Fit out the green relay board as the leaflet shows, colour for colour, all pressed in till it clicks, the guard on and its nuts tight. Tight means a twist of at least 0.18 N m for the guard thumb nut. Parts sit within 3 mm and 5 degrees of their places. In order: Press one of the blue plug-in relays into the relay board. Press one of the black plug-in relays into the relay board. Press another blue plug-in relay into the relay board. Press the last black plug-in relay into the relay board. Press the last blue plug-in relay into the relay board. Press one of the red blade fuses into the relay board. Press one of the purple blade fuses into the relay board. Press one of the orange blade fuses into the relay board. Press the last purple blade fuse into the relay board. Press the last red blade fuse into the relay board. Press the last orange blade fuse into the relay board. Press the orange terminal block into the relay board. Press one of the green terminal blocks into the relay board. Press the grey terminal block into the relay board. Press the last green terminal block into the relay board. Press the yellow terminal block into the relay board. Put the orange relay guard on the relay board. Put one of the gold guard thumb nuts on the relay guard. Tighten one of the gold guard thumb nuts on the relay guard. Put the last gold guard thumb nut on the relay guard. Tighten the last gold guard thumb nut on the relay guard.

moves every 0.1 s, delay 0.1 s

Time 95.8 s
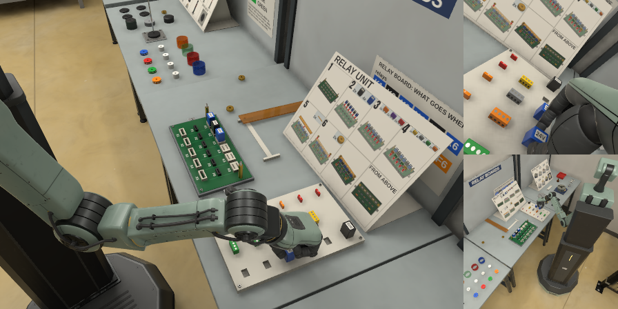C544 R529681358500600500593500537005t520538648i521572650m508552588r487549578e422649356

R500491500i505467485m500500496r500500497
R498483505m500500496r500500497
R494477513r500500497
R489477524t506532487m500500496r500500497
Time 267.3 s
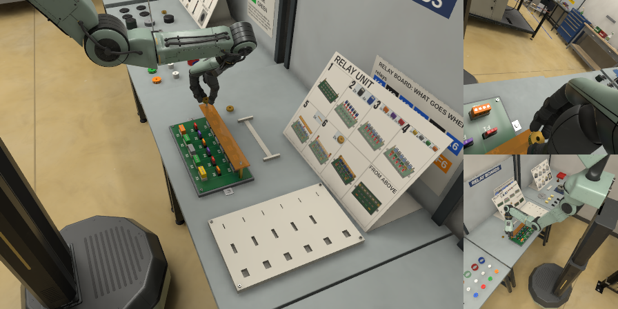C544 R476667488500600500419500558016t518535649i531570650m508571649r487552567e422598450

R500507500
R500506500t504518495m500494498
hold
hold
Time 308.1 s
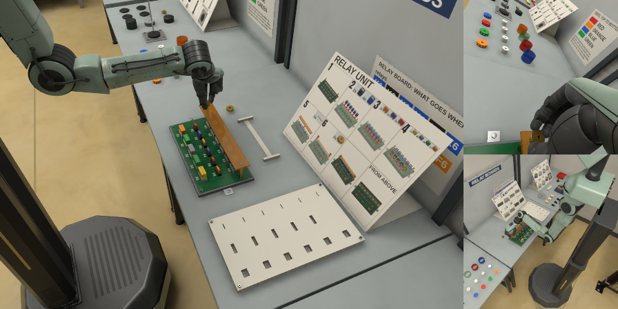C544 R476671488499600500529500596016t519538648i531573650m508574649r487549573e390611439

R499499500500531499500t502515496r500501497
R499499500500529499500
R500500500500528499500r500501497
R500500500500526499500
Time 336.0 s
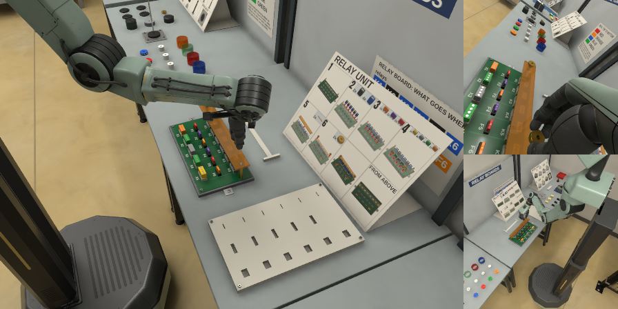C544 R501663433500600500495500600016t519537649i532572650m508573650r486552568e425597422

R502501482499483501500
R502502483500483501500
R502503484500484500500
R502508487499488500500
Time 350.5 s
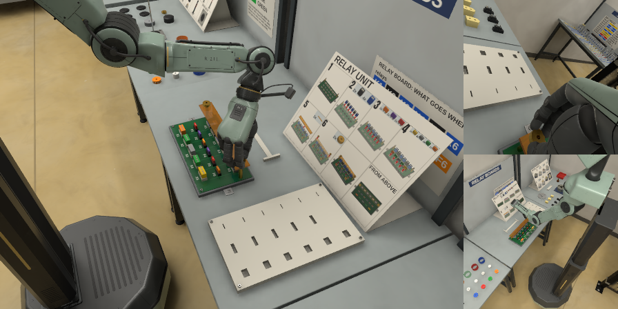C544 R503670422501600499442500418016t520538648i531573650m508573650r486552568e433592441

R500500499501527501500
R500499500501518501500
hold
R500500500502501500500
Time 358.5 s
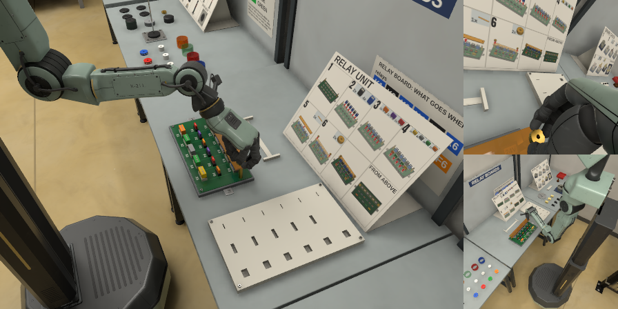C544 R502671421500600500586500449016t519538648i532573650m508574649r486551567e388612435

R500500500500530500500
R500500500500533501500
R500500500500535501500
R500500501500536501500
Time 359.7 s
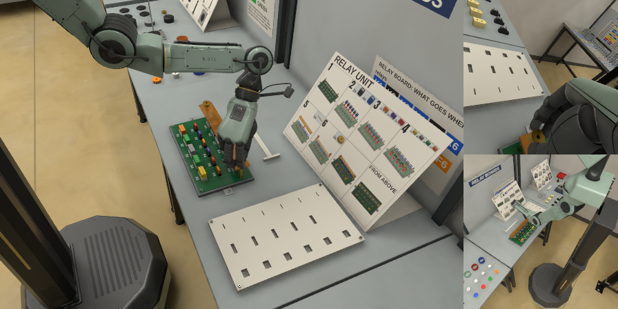C544 R502671422501600499446500416016t519537648i532572650m508573649r486551567e432593442

R500499499501528501500
R500499499501521500500
R500499500500510500500
hold
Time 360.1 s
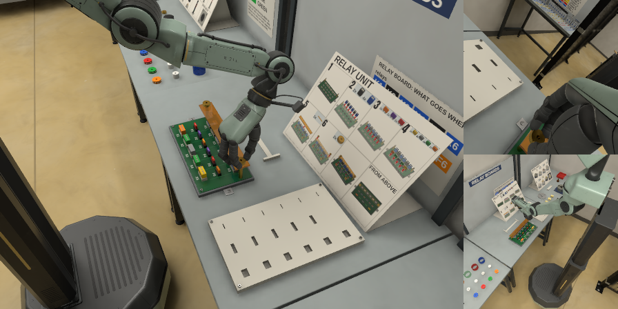C544 R503671421500600500417500445016t519537648i532572650m508573649r486551567e446581439

Rt502512497i498493498m500496499r500501500
Rt502510497i498494498m500497499
Rt501505499i499496499m500498500
R500500500t500501500i500499500m500499500r500499500
R500499500500497500500t500499500i501500500m500500499
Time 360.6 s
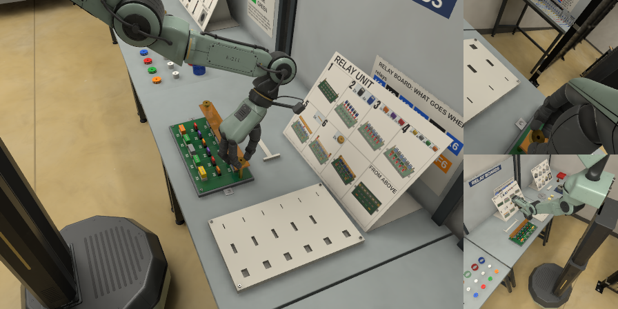C544 R503671421500600499416500446017t519537648i531573650m508574650r486552567e447579439

R500498500500494500500i500501500m500501499
R500498501500489500500
R500499501500480500500t500499500i500501500m500501500
R499500500500472500500t500497500i500504499m500504500
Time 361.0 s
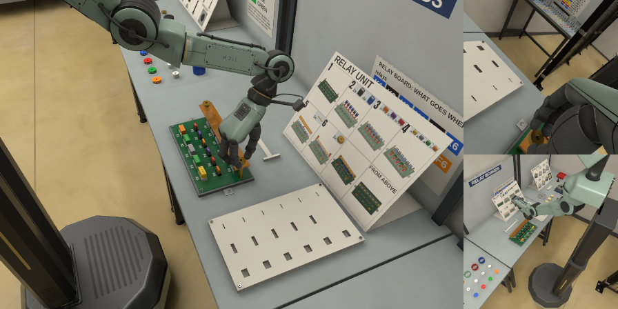C544 R503670422500600500421500438020t519535648i532574650m508575649r486551567e444583439

R499500501500468500500
R499500501500465500500t500499500m500502500
R499501500500463499500i499503500m500501500r500499505
R499501500499463499500t501500500r500497507
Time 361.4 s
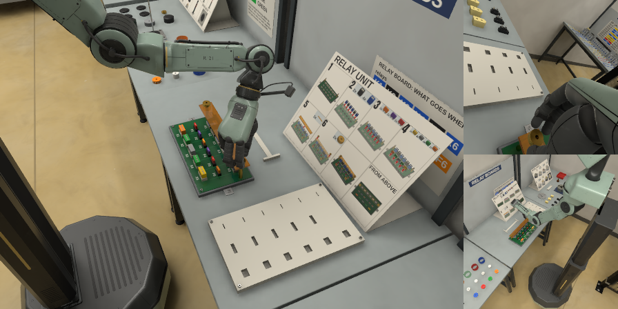C544 R503670422500600501452500412026t519533648i532578649m508579649r486551567e428596442

R499501499499464499500r500498509
R500500500500464499500r500499507
R500500500500463499500r500500505
R499501500500463499500
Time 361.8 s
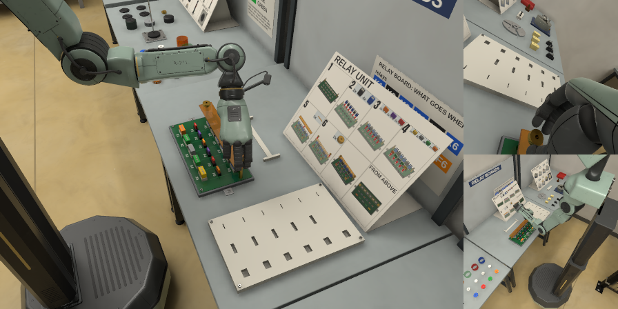C544 R502670422499600500506500400027t520533648i531580650m508579649r486548575e409606440

R499501499500464499500
R500500499500465499500r500500501
R500500500500467499500
R500501500500469499500
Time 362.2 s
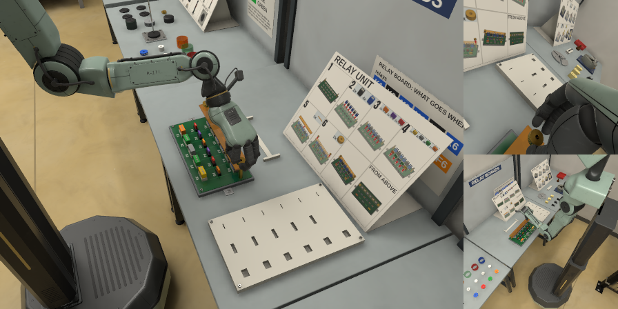C544 R502670422499600500564500423027t520533648i531580650m508579649r486548579e394610436

R500501500501471499500
R500500499501473499500
R500500499500474499500
R499501499500474500500
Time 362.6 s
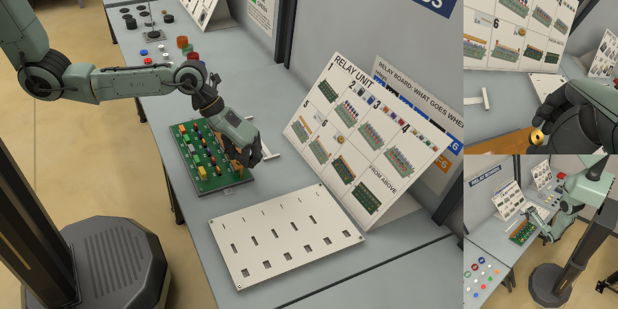C544 R502670422500600500591500459027t520533648i531580650m508579649r486548580e387612434

R500500500501475500500
R501499500501475499500
R501500499501474500500
R500501499501474500500
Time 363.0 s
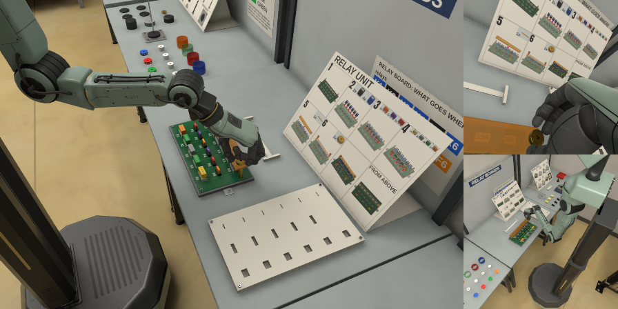C544 R502670422500600499600500498027t520533648i531580650m508579649r486548580e387612432

R500500499500473500500
R500500499500471500500
R500500499501470501500
R501500500501468501500
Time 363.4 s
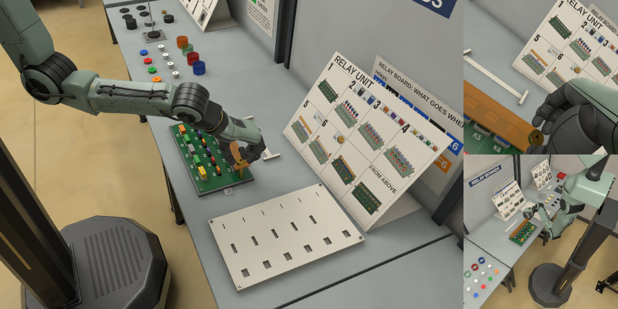C544 R502670421501600499592500540027t520533648i531580650m508579649r486548580e393610429

R501500500500465501500
R500500499500464501500
R500500499501463501500
R501500499501463501500
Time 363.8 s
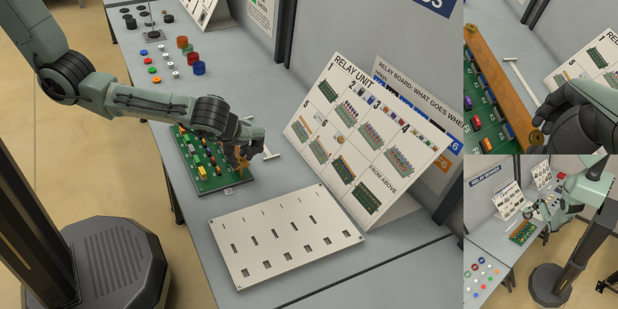C544 R502670421501600499559500580027t520533648i531580650m508579649r486548580e407606423

R501499500500464501500
R500499500500464501500
R500500500500463501500
R500499500499465501500
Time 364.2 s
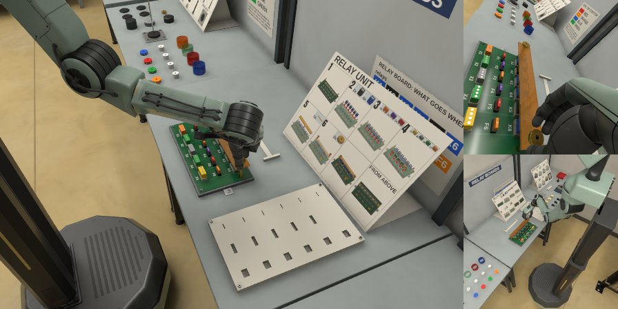C544 R502670421501600500507500600027t520533648i531580650m508579649r486548580e425596417

R500499500499468501500
R500499501499473502500
R500499501499485502500
R499499501500495501500
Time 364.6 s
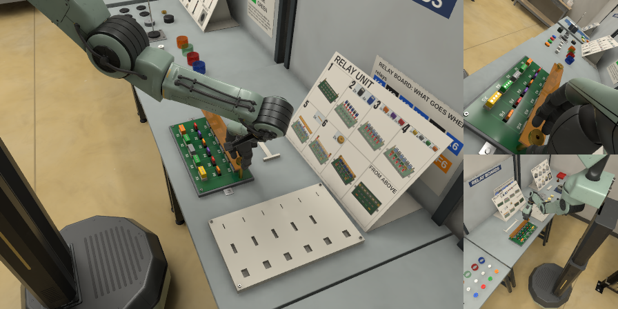C544 R503670421501600500459500591027t520533648i531580650m508579649r486548580e442583416

hold
hold
R500501499500501500500t500501500i500499500m500499500
R500503500500502500500t500504500i500496500m500496500
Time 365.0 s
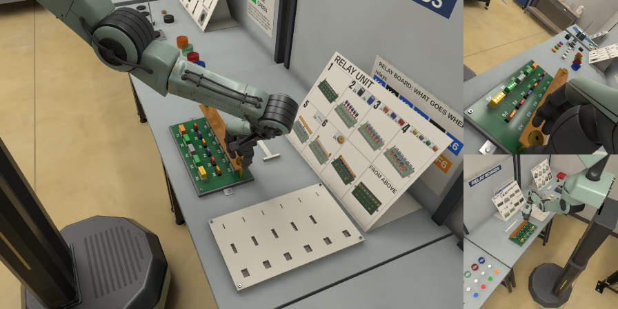C544 R502670421500600500455500589027t520533648i531580650m508579649r486548580e444581416

R500502500500502500500
R500501500499504500500t500504500i500496500m500496500
R500500500500514500500t500498500i500496500m500496500
R499500500500524500500i500496500m500501500
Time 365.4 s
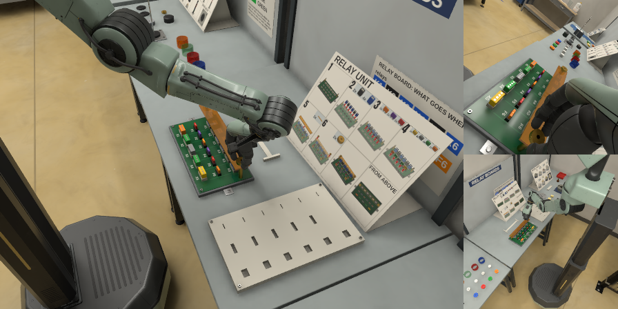C544 R502671421500600500459500591021t520536649i531576650m508576649r486548580e443582416

R499500500500529500500t500502499i499500500m500501500
R500500500500534499500t500509498i499499499m500498499r500501498
R500500500500537499500t501515497i499496499m500494498r500500496
R499500500500537499500t501515496i499494498m500493497
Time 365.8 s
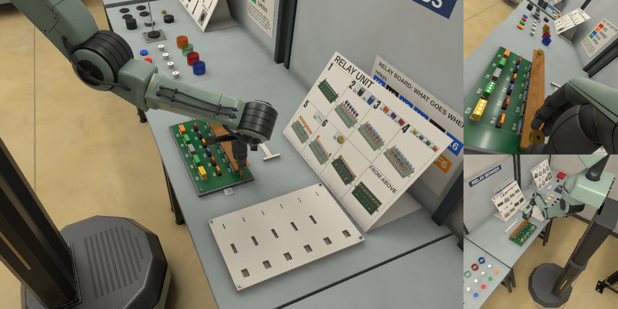C544 R502671421500600499501501600020t519536648i531575650m508576649r486548579e428594417

R499500501500537499500i499493498r500500496
R499500501500537499500m500493498r500500497
R500500501500536499500t503514496r500500497
R500500501500536499500r500501497
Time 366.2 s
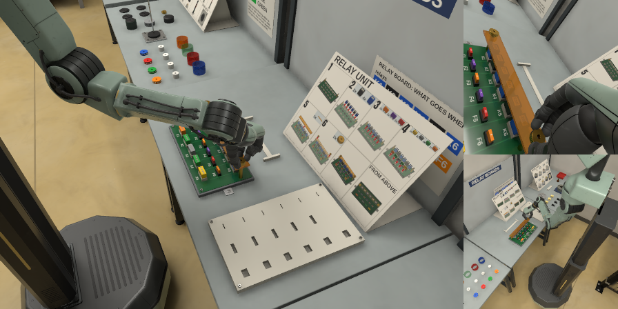C544 R502671421500600499555501583017t518538648i531574649m508575649r486549574e409605422

R500500500500535499500
R500500501500533499500m499493497r500501497
R500500501500531499500
R500500501500529500500r500501497
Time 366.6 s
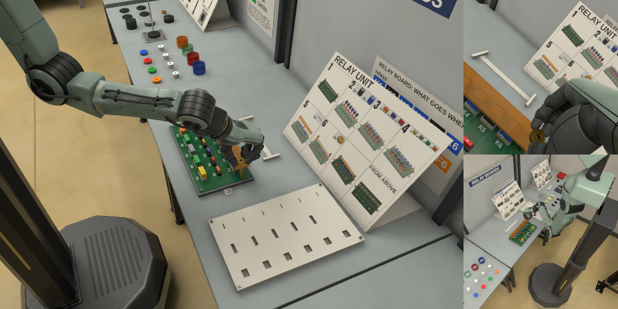C544 R502671421500600500587500549017t519538648i531574650m508575650r486550571e395610428

R500500500499527500500
R500500500499527499500
R500500501499526499500r500501499
R500500501499525500500
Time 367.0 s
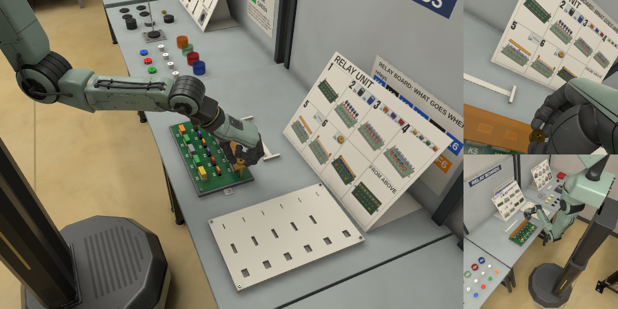C544 R502671421500600500600500502017t519538648i531574650m508574649r486551568e387612432

R500500500500525500500
R500500500500526500500
R500500500500526500500
R500500500500526500500
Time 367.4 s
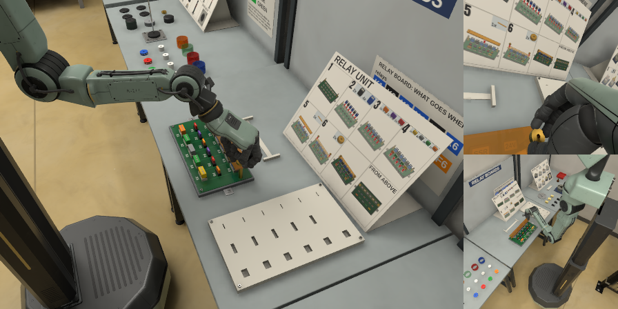C544 R502671422500600500593500463017t520538648i531575650m508574649r486551568e386612434

R500500500499527500500
R501500501499529500500
R501500500500531500500
R500500500500534501500
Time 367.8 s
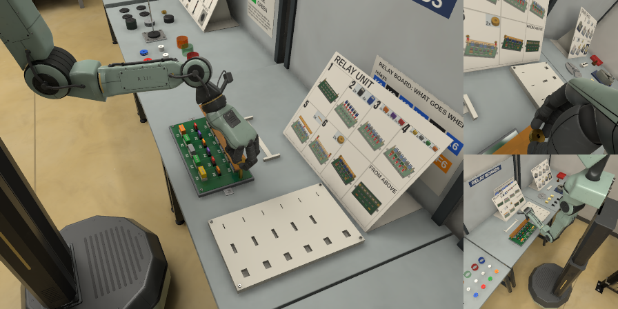C544 R502671422501600500569499428017t520538648i531575650m508574649r486551568e392611436

R501500500500536501500
R501500500500536501500
R501500500500536501500
R500500500500537500500
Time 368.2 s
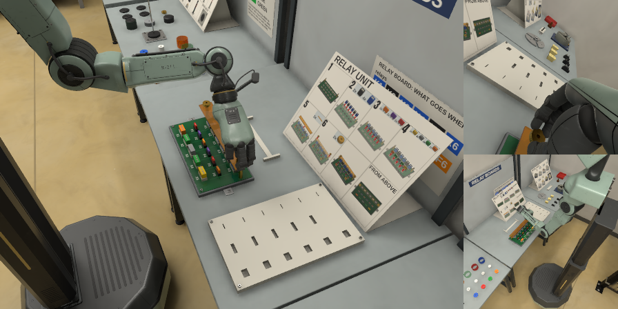C544 R502671422501600500529500404017t520538648i531575650m507574649r486551568e406607439

R500500500501537500500
R501500499501537501500
R500500499501536501500
R500499499501536501500
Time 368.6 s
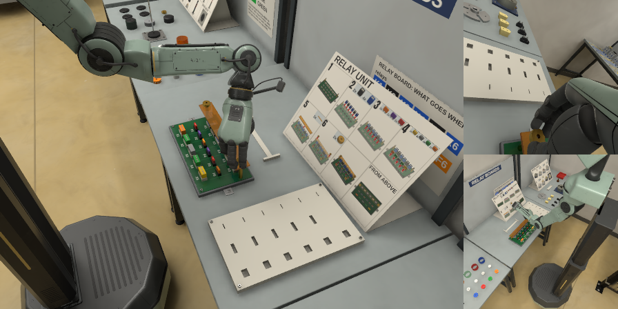C544 R503671422501600500466500406017t520538648i531574650m507574649r486551568e424598442

R500499499501533501500
R500500499501529501500
R499499499501526501500
R499499500501517500500
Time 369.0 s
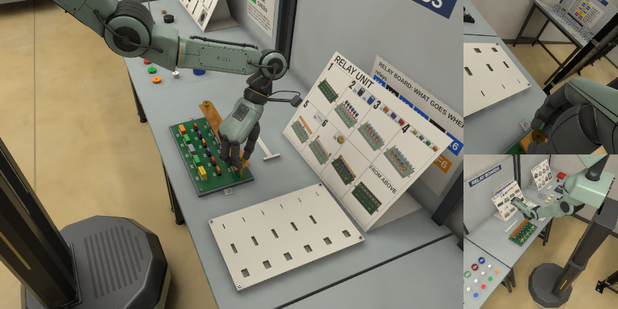C544 R503671422500600499425500434017t520538648i531574649m507574649r486551568e442585440

R499499500501507500500
R499499500
hold
Rt501512497m500496499
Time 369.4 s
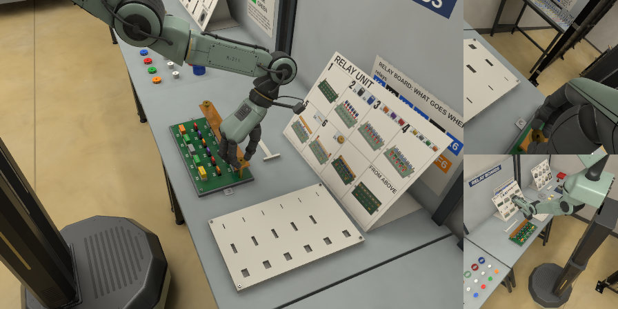C544 R503671422500600499415500447017t520538648i531574649m507574649r486551567e447579439

R499500500501499500500t500505499i499497500m500498500
R499500500501498500500t500499500i500501500m500501500
R500499500500496500500
R500498500500493500500
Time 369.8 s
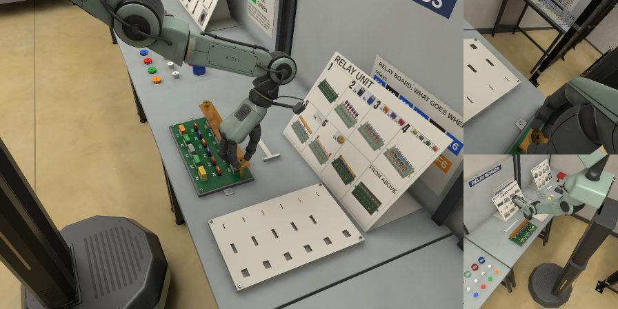C544 R503670421500600500416500446020t520536649i531575650m507574649r486551567e447580439

R500498500500484500500t500500499i500501500m500501500
R500500500500475500500t500498500i500503500m500503500
R499501501500470500500
R499501501500467500500r500499501
